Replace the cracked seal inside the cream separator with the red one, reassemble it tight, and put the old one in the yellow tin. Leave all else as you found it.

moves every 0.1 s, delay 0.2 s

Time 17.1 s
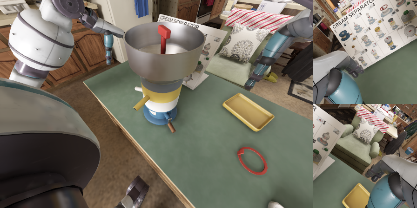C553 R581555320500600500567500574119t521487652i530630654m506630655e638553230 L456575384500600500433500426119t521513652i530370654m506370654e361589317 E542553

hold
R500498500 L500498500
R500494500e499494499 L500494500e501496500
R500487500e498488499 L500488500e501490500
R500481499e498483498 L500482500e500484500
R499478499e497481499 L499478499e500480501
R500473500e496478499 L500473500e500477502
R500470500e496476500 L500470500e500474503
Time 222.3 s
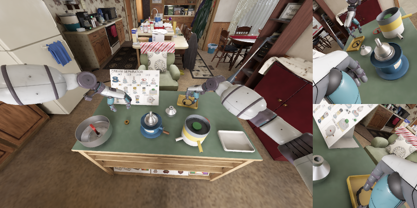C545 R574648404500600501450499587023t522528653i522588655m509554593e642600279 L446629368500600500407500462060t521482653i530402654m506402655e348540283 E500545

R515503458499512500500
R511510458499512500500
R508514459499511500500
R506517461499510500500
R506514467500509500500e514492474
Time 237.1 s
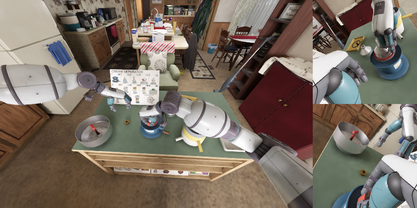C545 R490641347499600509407495538005t522539653i524573655m509556578e617615293 L446629368500600500407500462060t521482653i530402654m506402655e348540283 E500545

Rt500495500i499506500m500500501
Rt500492500i499511500m500500502
Rt500489500i498513500m500499509
Ri499510500m500499506
Rt500496500m500498509
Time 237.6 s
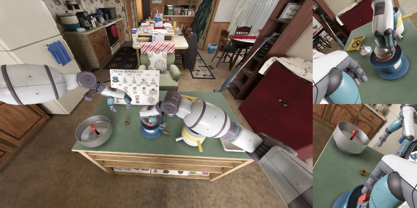C545 R490641347499600509408496538015t522533653i523581655m509556580e617615293 L446629368500600500407500462060t521482653i530402654m506402655e348540283 E500545

Rt499500500m500500503
Rt500501500m499500506
hold
hold
Rm500500502
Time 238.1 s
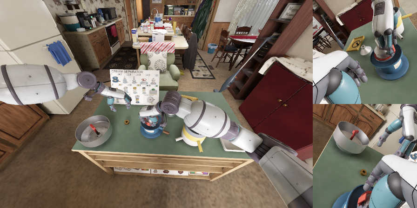C545 R490641347499600509408496538023t521528653i523588655m509554590e617615293 L446629368500600500407500462060t521482653i530402654m506402655e348540283 E500545

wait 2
R500497500t500497500i499503500
R500493499t500493500i499506500
R499486499t500490500i499509499
R500481499t500491500i499508499
R501477499
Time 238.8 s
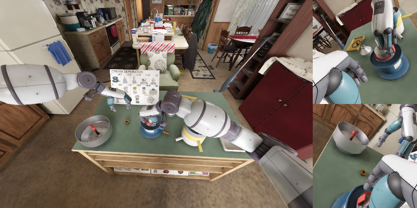C545 R490639347499600509408496538029t521524653i522592655m508554593e617615294 L446629368500600500407500462060t521482653i530402654m506402655e348540283 E500545

R504475501499501500500
R509471507497503500500
R515468513496505500500
R521467519495506500500
R524471523495507499500
